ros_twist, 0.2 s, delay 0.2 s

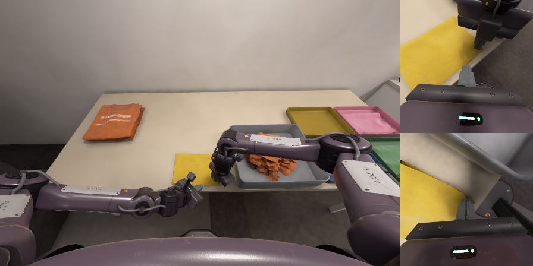R 395 -100 20, 0 0 -100, -83 -56 0, 1. L 351 -8 51, 47 -47 -74, -71 -71 0, 0. Base. Head 0 50. Camera 131 -15 697, 64 1 -77, 0 -100 -1

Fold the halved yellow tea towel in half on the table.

right_twist: {linear: {x: -0.004, y: -0.001, z: 0.000}, angular: {x: 0.00, y: 0.00, z: 0.00}}
right_gripper: {position: 0.001}
left_twist: {linear: {x: 0.000, y: 0.000, z: 0.000}, angular: {x: 0.00, y: 0.00, z: 0.00}}
left_gripper: {position: 0.000}
cmd_vel: {linear: {x: 0.000, y: 0.000}, angular: {z: 0.00}}
head: {pan: 0.00, tilt: 0.00}
